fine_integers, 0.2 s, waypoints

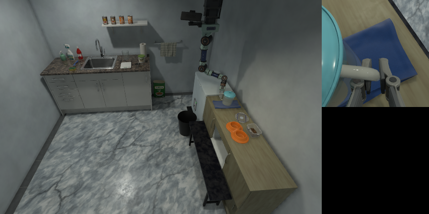R -196 308 102, 24 64 -73, 91 -41 -5, 10. Base. Camera 648 2026 1395, -4 -77 -64, -100 6 -1
-19573,30841,10191,-21754,-13818,-8140,1041,0,0,0

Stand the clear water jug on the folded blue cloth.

-19672,30846,9191,-21703,-13689,-7928,17,0,27,0
